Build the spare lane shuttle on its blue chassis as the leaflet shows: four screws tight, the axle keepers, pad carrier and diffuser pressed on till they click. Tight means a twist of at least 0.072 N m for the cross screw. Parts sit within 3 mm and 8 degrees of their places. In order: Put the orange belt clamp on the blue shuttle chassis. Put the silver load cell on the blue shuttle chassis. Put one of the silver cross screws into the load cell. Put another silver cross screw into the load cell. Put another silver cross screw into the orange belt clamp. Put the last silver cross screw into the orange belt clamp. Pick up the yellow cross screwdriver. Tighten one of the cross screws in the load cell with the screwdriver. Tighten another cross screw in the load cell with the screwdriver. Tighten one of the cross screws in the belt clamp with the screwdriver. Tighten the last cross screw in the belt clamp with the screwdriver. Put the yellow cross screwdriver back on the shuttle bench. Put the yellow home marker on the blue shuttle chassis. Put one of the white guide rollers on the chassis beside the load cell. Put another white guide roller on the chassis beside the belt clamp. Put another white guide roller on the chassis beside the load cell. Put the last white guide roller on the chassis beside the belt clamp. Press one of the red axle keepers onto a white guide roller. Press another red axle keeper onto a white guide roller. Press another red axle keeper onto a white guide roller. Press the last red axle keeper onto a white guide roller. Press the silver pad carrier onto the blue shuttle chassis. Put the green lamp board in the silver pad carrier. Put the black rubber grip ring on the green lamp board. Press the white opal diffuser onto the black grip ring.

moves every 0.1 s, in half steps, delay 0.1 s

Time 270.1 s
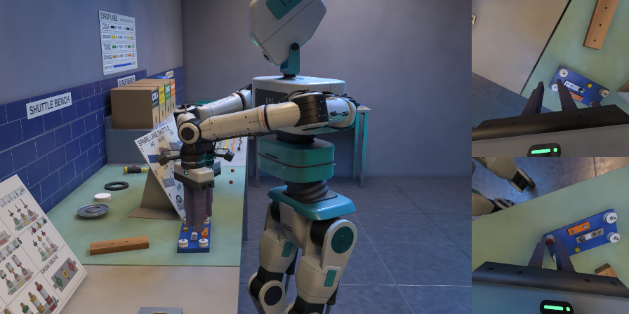C514 R474632585500600499453500412024e454565658 L470621537500600500440500580034e543539522

R500490500
R499478502
R496464509500498500500
R490452523501494498509
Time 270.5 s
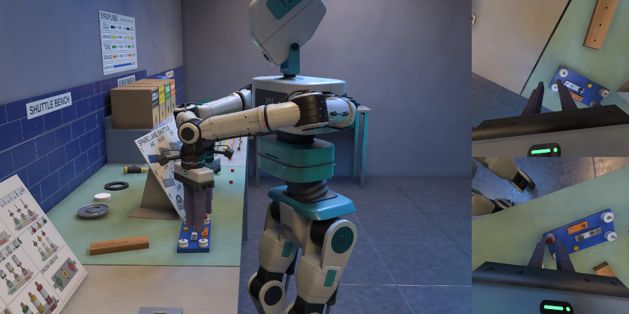C514 R474629585500600499453499412024e454564658 L470621537500600500440500580034e543539522

R477440543503484500500
R470434563503476500500
R465432572503474500500
R463432575503474500500
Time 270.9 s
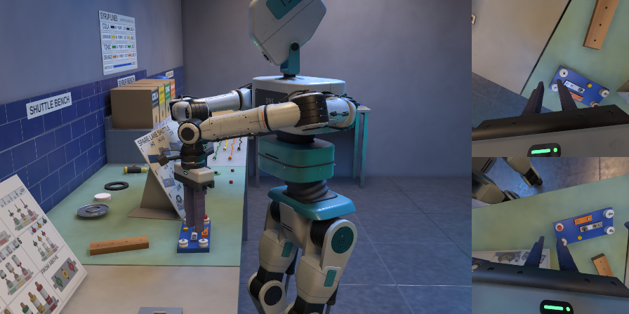C514 R468616596500600500465500406033e449558666 L470621537500600500440500580034e543539522

R463432575504474501500e477442566 Le500500500
R463430575506472499500e483432568
R464430573504472498500e489436570
R463432575504472498500e497434570
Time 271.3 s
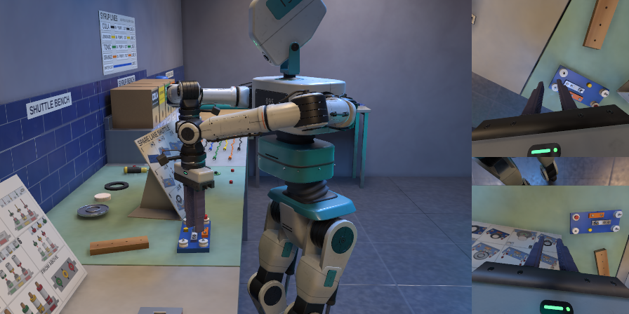C514 R460600612500600502485502401033e444546681 L470621537500600500440500580034e543539522

R462432576506474499500e503434572
R463430575504474498500e509438570
R463430572504474498500e515442567
R463432575504474498500e520444566
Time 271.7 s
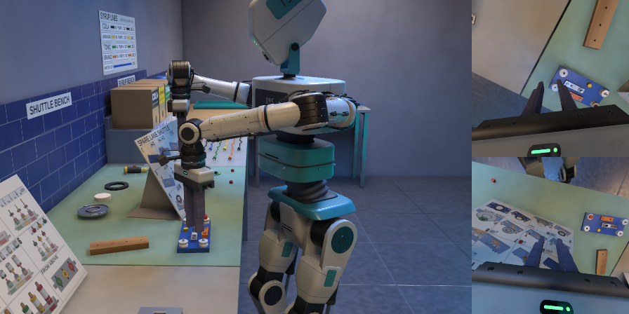C514 R452585629500600504505504400033e444533697 L470621537500600500440500580034e543539522

R460434575504472498500e524448564
R457436576504472498500e529448560
R452444576504474498500e533452558
R443454578504474498500e533462553
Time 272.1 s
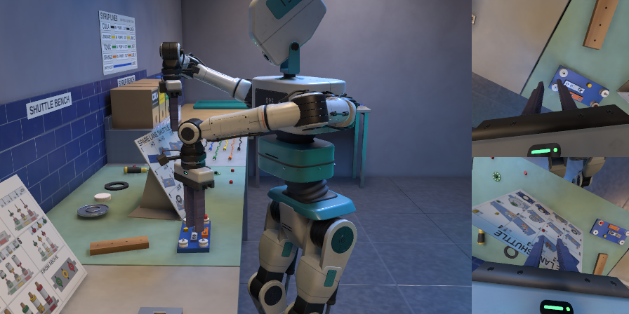C514 R443571645500600506526506404033e450521712 L470621537500600500440500580034e543539522

R435466579504472498500e528476546
R434476580504472501500e526482542
R442486586504472501500e525492547
R451496594504472498500e520508553
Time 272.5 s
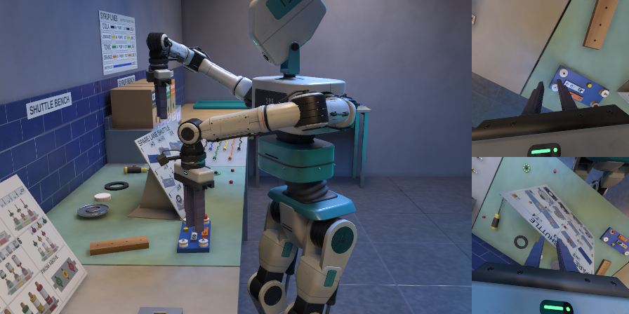C514 R430564663500600509545508411033e456515723 L470621537500600500440500580034e543539522

R462508599504474498500e522516560
R474518603504474498500e526526565
R479522603504472498500e525534562
R478528601504472498500 L500500500
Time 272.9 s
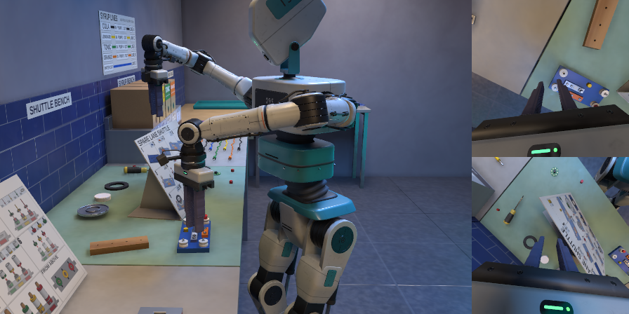C514 R422566685500599510563508422033e461519736 L470621537500600500440500580034e543539522

R471540594504474498500
R467552586505474496500
R461560578505472496500
R457566573504472498500
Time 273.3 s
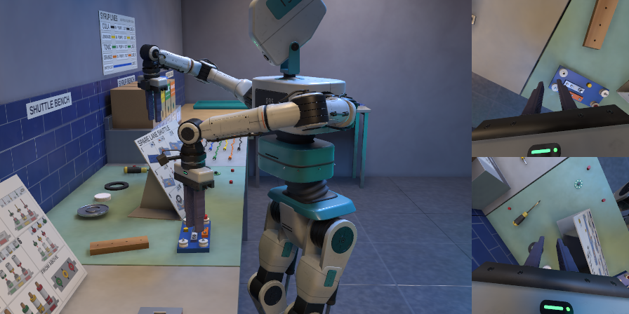C514 R416576705500599513577508437033e466529747 L470621537500600500440500580034e543539522

R455568572504474498500
R457568570504474498500
R457568570502472497500
R457568570502472497500
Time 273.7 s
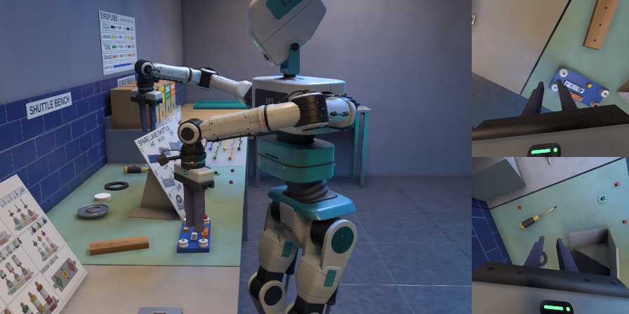C514 R406591721500599515589507454033e467536752 L470621537500600500440500580034e543539522

R457570570504474498500
R457570570504474498500
R455568569504472498500
R455566569502472497500
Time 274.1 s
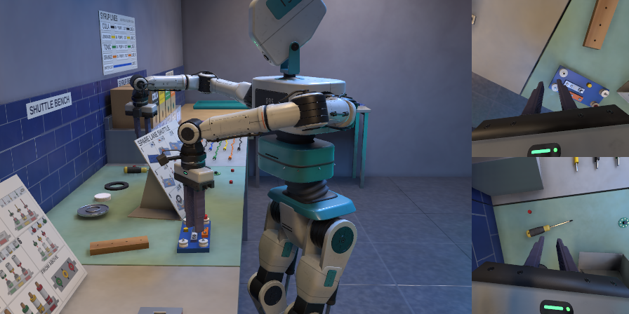C514 R397606736500599517596505473033e467541753 L470621537500600500440500580034e543539522

R455568569502474497500
R453568568504474498500
R452566566504472498500
R452558559502474497500
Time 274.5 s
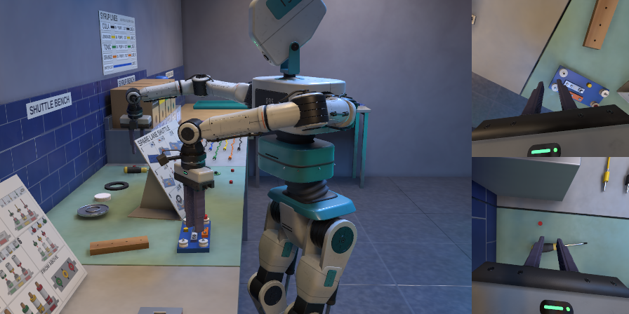C514 R388621752500598519600501493033e462543748 L470621537500600500440500580034e543539522

R469536534
R487512507502496501500
R497500498500498503500
R498498496
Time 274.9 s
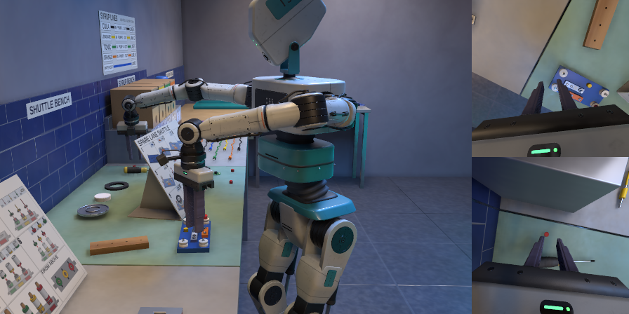C514 R383628758500598520600500503033e456547741 L470621537500600500440500580034e543539522

hold
hold
hold
R486514515500498500500
R474528528501496498500
